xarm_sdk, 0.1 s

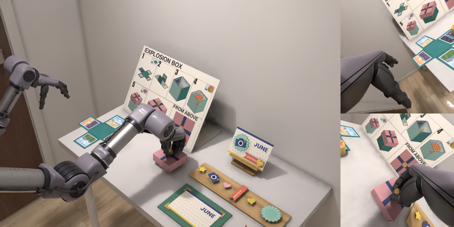R 699 -235 63, -1 0 -100, 92 39 -1, 13, tips 15 32 124, 21 58 125, 5 62 126, -11 55 122, -30 56 109. L 553 286 114, 0 0 -100, -100 0 0, 96, tips 15 12 123, 26 -105 124, 5 -106 125, -16 -106 122, -40 -102 103. Base. Camera -21 -960 974, 57 57 -59, 70 -72 -1
right.set_servo_cartesian([699.0, -234.8, 63.1, -179.6, -0.2, 113.1])
right.set_gripper_position(113)
right.move_thumb(15.3, 32.2, 123.7)
right.move_index(21.4, 57.9, 124.9)
right.move_middle(5.0, 62.0, 125.7)
right.move_ring(-11.5, 55.2, 122.0)
right.move_little(-30.0, 56.3, 109.2)
left.set_servo_cartesian([553.1, 285.6, 113.8, -180.0, 0.0, -90.0])
left.set_gripper_position(850)
left.move_thumb(15.0, 12.0, 123.1)
left.move_index(25.9, -105.4, 124.4)
left.move_middle(5.0, -106.2, 125.3)
left.move_ring(-16.1, -106.3, 121.7)
left.move_little(-39.7, -102.0, 103.2)
base.move(0.0, 0.0, 0.0)

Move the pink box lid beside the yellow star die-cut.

right.set_servo_cartesian([727.1, -264.9, 56.1, -180.3, 0.1, 114.6])
right.set_gripper_position(0)
right.move_thumb(16.4, 49.1, 118.7)
right.move_index(20.4, 49.1, 121.8)
right.move_middle(5.0, 54.0, 122.8)
right.move_ring(-11.0, 55.2, 122.0)
left.set_servo_cartesian([553.5, 285.5, 114.0, -180.0, 0.0, -90.0])
base.move(0.1, 0.0, 0.0)
